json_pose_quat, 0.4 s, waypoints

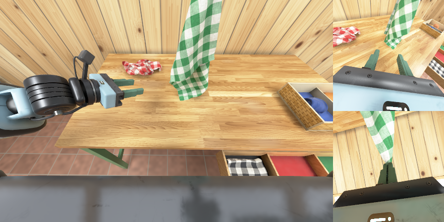R 609 -107 1313, 86 2 -50, -2 100 0, 2. L 495 111 981, 60 -68 -43, -75 -66 0, 50. Base. Head 0 55. Camera 202 0 1251, 57 0 -82, 0 -100 0
{"right": {"position": [0.609, -0.107, 1.313], "rotation": [0.499, -0.010, 0.867, 0.005], "gripper": 0.002}, "left": {"position": [0.495, 0.111, 0.981], "rotation": [0.221, 0.770, -0.346, 0.488], "gripper": 0.050}, "base": [0.000, 0.000, 0.000], "head": [0.001, 0.960]}

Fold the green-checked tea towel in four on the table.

{"right": {"position": [0.609, -0.107, 1.314], "rotation": [0.499, -0.011, 0.867, 0.004], "gripper": 0.000}}
